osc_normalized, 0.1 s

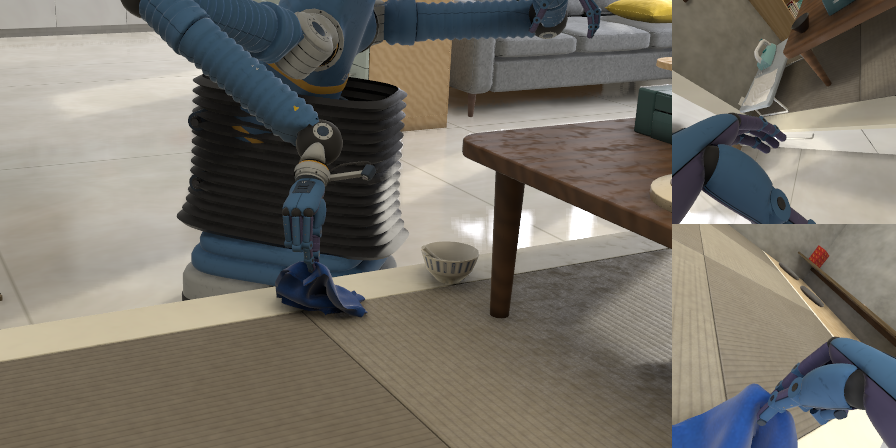R 414 -957 110, 12 -20 -97, -1 -98 20, 0, tips 16 24 145, 16 42 143, 6 36 73, -9 34 62. L 703 -28 427, 0 0 -100, -100 0 0, 116, tips 15 27 139, 23 -111 142, 6 -111 142, -10 -112 137. Camera 993 -2520 749, -31 90 -32, 94 33 2

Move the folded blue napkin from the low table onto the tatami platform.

[0.002, -0.062, -0.067, 0.038, 0.021, 0.000, 0.99, 0.000, 0.000, 0.000, 0.000, 0.000, 0.000, 0.000, 0.000, 0.000, 0.000, 0.000, 0.000, 0.000, 0.000, 0.000, 0.000, 0.000, 0.000, -1.00, 0.000, 0.000, 0.000, 0.000, 0.000, 0.000, 0.000, 0.000, 0.000, 0.000, 0.000, 0.000]
